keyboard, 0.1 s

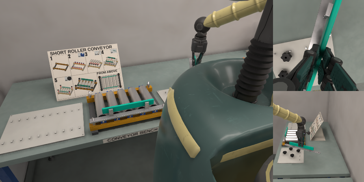R 355 494 1011, 1 100 1, 98 -1 -20, 10. Base. Camera 659, -1 56 83, 100 2 0

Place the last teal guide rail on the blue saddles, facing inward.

> a25 r1 s6 e4 x10
